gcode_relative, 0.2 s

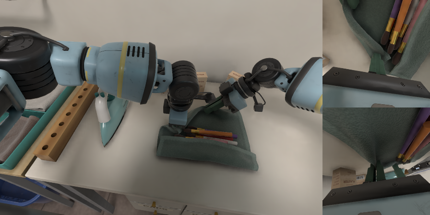R 591 -100 854, -7 65 -76, -100 0 10, 5. L 521 6 842, 14 0 -99, -99 0 -14, 0. Base. Head 9 49. Camera 201 12 1281, 65 10 -75, 15 -99 0

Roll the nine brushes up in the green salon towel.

T1 G91 G1 X0.0 Y0.0 Z0.0 A0.0 B0.0 C0.0 S3.3
T2 G91 G1 X7.9 Y3.6 Z-1.3
